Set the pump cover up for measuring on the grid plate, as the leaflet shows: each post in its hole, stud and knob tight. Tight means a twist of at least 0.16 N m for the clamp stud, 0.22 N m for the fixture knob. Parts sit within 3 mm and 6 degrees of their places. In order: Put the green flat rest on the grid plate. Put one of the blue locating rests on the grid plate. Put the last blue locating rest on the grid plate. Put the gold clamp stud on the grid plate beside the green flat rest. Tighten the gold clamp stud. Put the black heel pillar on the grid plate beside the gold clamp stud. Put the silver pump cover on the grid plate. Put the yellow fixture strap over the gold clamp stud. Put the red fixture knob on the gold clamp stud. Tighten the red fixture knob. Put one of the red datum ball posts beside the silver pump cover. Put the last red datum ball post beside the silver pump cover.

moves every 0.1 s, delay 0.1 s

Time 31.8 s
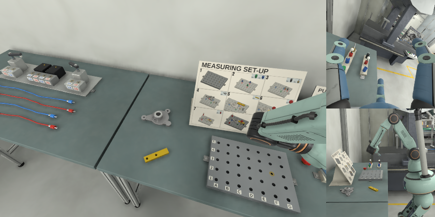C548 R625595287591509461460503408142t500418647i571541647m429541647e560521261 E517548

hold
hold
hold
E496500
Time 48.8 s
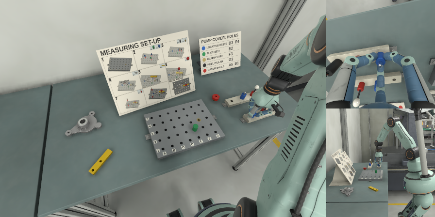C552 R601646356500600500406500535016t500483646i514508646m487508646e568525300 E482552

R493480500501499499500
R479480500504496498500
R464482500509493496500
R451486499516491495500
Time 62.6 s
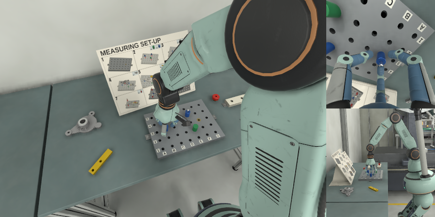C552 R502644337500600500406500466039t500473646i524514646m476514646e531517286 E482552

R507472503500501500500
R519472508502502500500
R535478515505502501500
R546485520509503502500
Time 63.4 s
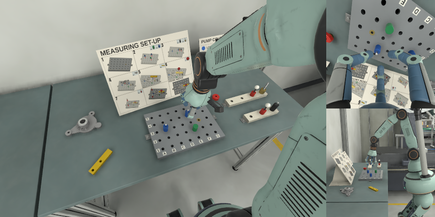C552 R531628350495598522404501473039t500473646i524514646m476514646e543510273 E482552

R554496523515506497500
R554496523512506496500
R555497523509506495500
R554498524505506495500
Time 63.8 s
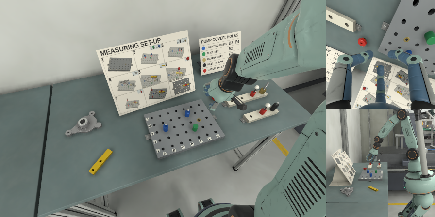C552 R554625361501591541402509482039t500473646i524514646m476514646e546510271 E482552

R554498525501506496500
R554499525496506498500
R554500525492506499500
R555500526488505500500
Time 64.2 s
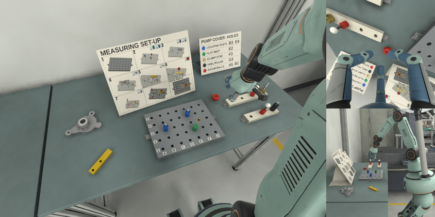C552 R578625372507592538401512490039t500473646i524514646m476514646e551513281 E482552

R554500526486505502500
R554501526485505503500
R554502526485504504500
R554503526486504504500
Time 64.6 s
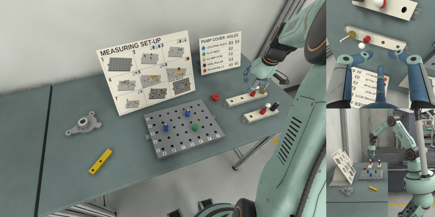C552 R601625383506598517400506495039t500473646i524514646m476514646e563523299 E482552

R553504525489504504500
R547509522492503503500
R538516518496502502500
R524523512499501501500
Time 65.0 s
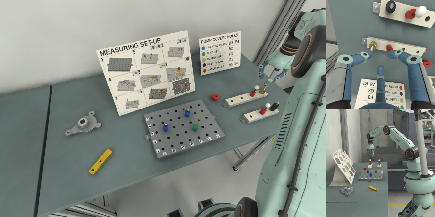C552 R623628392500600500400500500039t500473646i524514646m476514646e580545316 E482552

R509530505
R501531502
R499527501
R499521500
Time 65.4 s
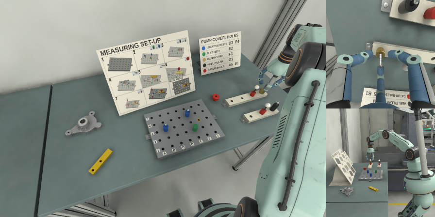C552 R627640394499600500400499501039t500473646i524514646m476514646e586556321 E482552

R499515500
R500509500
R500504500
R500501500
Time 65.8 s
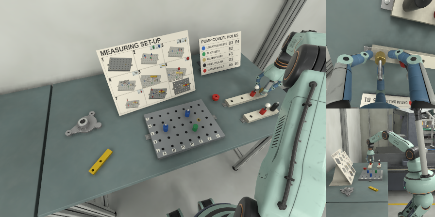C552 R627646394500600500400500500039t500473646i524514646m476514646e586558322 E482552

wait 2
Rt500504500i497498500m504498500
hold
Rt500504500i497498500m504498500
Rt500504500i496498500m504498500
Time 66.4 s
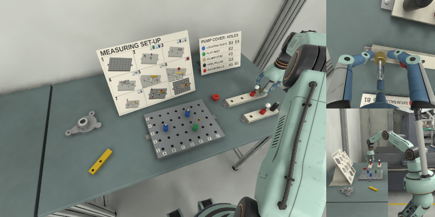C552 R627646394500600500400500500033t500475646i522512646m479513646e586558322 E482552

Rt500504500m504497500
Rt500504500i496498500m504497500
Rt500504500i496498500m504497500
Rt500502500m500499500
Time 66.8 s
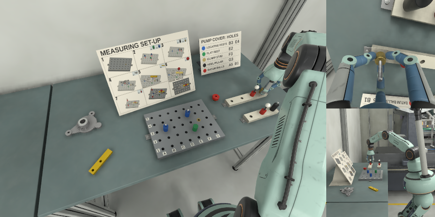C552 R627646394500600500400500500025t500480646i518510646m483510647e586558322 E482552

Rt500499500i496498500m499500500
Rt500503499i497498499m505497498
Rt500508497i492495496m511494495
Rt500511496i490494494m514492493
R500496500
R500487500t500509496m512493494
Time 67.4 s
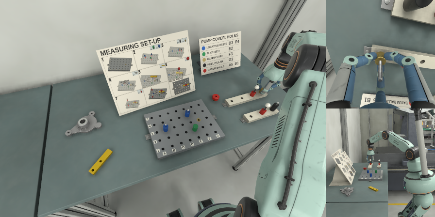C552 R627646394500600500400500500020t500482646i515509646m484509646e586558322 E482552

R500477497501499499500
R499470490502496499500
R494463483504492497500t500510495i488493494m513491493
R485459476508489494500t500511495i487492493m515490492
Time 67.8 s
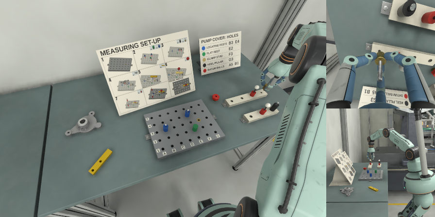C552 R627635391501600503400501496020t500482646i515509646m485510646e584552319 E482552

R474461471513487492500t500512494i485492492m516489491
R464466469516486490500
R458473469516484488500
R453480469515483488500
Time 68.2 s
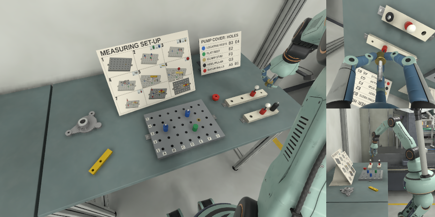C552 R614619380512596525404518478019t500482646i515509646m485509646e570525300 E482552

R451485471513483490500
R450489472509482491500
R448494473505482493500
R447498476500482495500
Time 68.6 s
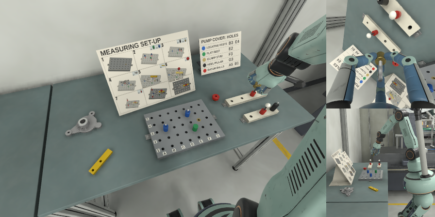C552 R593613368517587546417538458019t500482646i515509646m485509646e553511276 E482552

R446501478494481498500
R446505480488481500500
R447509482483482501500
R448514484480482502500
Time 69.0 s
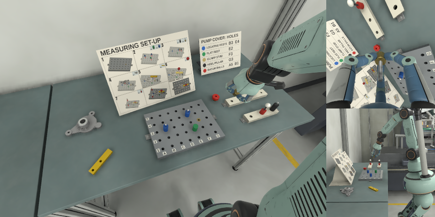C552 R569614358508591540434535433019t500482646i515509646m485509646e547508264 E482552

R451519487479483502500
R456523490480485501500
R462527493483488501500
R469531496486490501500
